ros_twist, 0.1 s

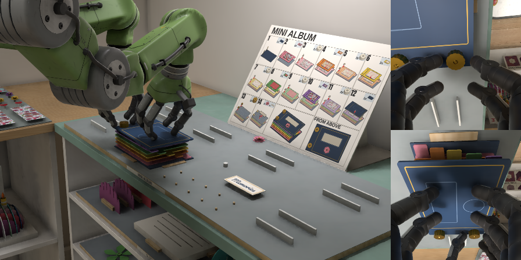R 399 62 883, 1 37 -93, -100 2 0, 36, tips 18 -26 146, 18 26 146, -18 26 147, -18 -26 147. L 368 192 880, 1 7 -100, -99 13 0, 31, tips 19 24 147, 18 -23 147, -18 -23 147, -18 23 146. Base. Camera -225 -936 1277, 55 77 -32, 81 -58 1

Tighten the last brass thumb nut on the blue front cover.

right_twist: {linear: {x: 0.000, y: 0.000, z: 0.000}, angular: {x: 0.00, y: 0.00, z: 0.00}}
right_gripper: {position: 0.038}
right_thumb: {thumb_x: 0.000, thumb_y: 0.000, thumb_z: 0.000}
right_index: {index_x: 0.000, index_y: 0.000, index_z: 0.000}
right_middle: {middle_x: 0.000, middle_y: 0.000, middle_z: 0.000}
right_ring: {ring_x: 0.000, ring_y: 0.000, ring_z: 0.000}
left_twist: {linear: {x: -0.035, y: -0.005, z: -0.002}, angular: {x: 0.01, y: 0.00, z: 1.97}}
left_gripper: {position: 0.031}
left_thumb: {thumb_x: 0.000, thumb_y: 0.000, thumb_z: 0.000}
left_index: {index_x: 0.000, index_y: 0.000, index_z: 0.000}
left_middle: {middle_x: 0.000, middle_y: 0.000, middle_z: 0.000}
left_ring: {ring_x: 0.000, ring_y: 0.000, ring_z: 0.000}
cmd_vel: {linear: {x: 0.000, y: 0.000}, angular: {z: 0.00}}
